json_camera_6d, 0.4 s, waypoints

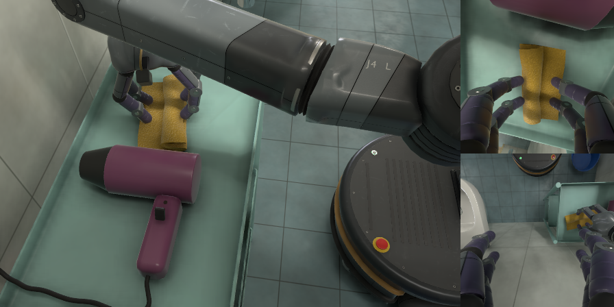R -84 -437 637, 1 59 81, -15 80 -58, 151, tips 22 -87 176, 22 87 176, -22 87 176, -22 -87 176. L -114 -87 714, 8 59 81, -99 10 2, 49, tips 22 34 176, 22 -34 176, -22 -34 176, -22 34 176. Camera 1356, -1 -59 -81
{"right": {"position": [-0.084, -0.437, 0.637], "rotation": [0.989, 0.114, -0.092, -0.147, 0.799, -0.584], "gripper": 0.151, "thumb": [0.022, -0.087, 0.176], "index": [0.022, 0.087, 0.176], "middle": [-0.022, 0.087, 0.176], "ring": [-0.022, -0.087, 0.176]}, "left": {"position": [-0.114, -0.087, 0.714], "rotation": [0.072, 0.803, -0.591, -0.994, 0.104, 0.021], "gripper": 0.049, "thumb": [0.022, 0.034, 0.176], "index": [0.022, -0.034, 0.176], "middle": [-0.022, -0.034, 0.176], "ring": [-0.022, 0.034, 0.176]}}

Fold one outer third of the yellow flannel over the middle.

{"right": {"position": [-0.084, -0.437, 0.637], "rotation": [0.989, 0.114, -0.092, -0.147, 0.798, -0.584], "gripper": 0.151, "thumb": [0.022, -0.087, 0.176], "index": [0.022, 0.087, 0.176], "middle": [-0.022, 0.087, 0.176], "ring": [-0.022, -0.087, 0.176]}, "left": {"position": [-0.116, -0.084, 0.718], "rotation": [0.072, 0.805, -0.588, -0.990, 0.132, 0.059], "gripper": 0.055, "thumb": [0.022, 0.037, 0.176], "index": [0.022, -0.037, 0.176], "middle": [-0.022, -0.037, 0.176], "ring": [-0.022, 0.037, 0.176]}}
